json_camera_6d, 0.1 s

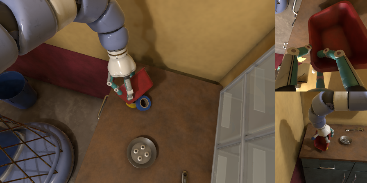R -35 -1 651, 15 74 65, 98 -1 -22, 23, tips 0 -29 148, -2 -2 133, -26 9 148. Camera 731, 7 -41 -91
{"arm": {"position": [-0.035, -0.001, 0.651], "rotation": [0.157, -0.668, 0.727, 0.976, -0.007, -0.217], "gripper": 0.023, "thumb": [0.000, -0.029, 0.148], "index": [-0.002, -0.002, 0.133], "middle": [-0.026, 0.009, 0.148]}}

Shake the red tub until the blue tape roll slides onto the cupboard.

{"arm": {"position": [-0.020, 0.008, 0.648], "rotation": [0.158, -0.670, 0.725, 0.976, -0.007, -0.219], "gripper": 0.027, "thumb": [0.000, -0.025, 0.146], "index": [-0.013, -0.008, 0.123], "middle": [-0.021, 0.012, 0.147]}}
